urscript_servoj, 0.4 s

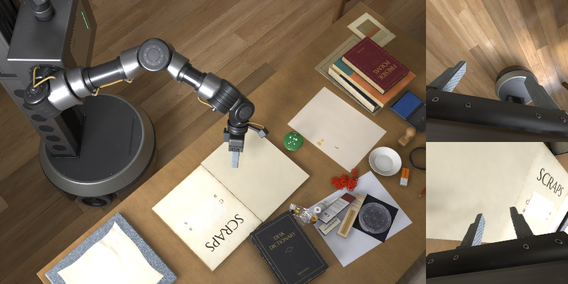R joints 109 -18 126 63 47 47 35, 664 -364 827, -4 -43 -90, -8 -90 44, 48. L joints 124 38 -122 84 -84 27 129, 564 386 902, 0 0 -100, 0 -100 0, 110. Torso joints 541. Camera 650 -1066 2364, -4 44 -90, 100 3 -3
servoj([1.8984, -0.3114, 2.1961, 1.1024, 0.8197, 0.8211, 0.6134]) # right
rq_move(144) # right
servoj([2.1679, 0.6697, -2.1349, 1.4616, -1.4609, 0.4710, 2.2563]) # left
rq_move(0) # left
set_torso([0.541])

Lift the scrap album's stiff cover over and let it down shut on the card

servoj([1.8838, -0.3619, 2.3175, 0.9678, 0.6573, 0.9680, 0.9468]) # right
rq_move(167) # right
